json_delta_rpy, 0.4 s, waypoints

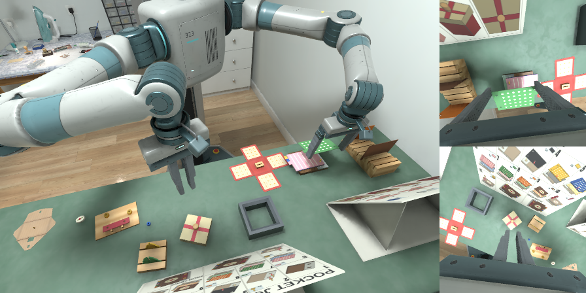R 513 -408 259, 1 -2 -100, -21 -98 2, 18. L 662 85 107, -14 8 -99, -50 -87 0, 119. Base. Camera 804 -549 707, -52 46 -72, 70 71 -4

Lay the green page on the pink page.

{"right": {"position": {"x": 0.0, "y": 0.0, "z": -0.1}}, "left": {"position": {"x": -16.3, "y": -31.9, "z": -46.3}, "rotation": {"roll": 6.1, "pitch": 9.7, "yaw": 0.6}, "grip": 0.90}}
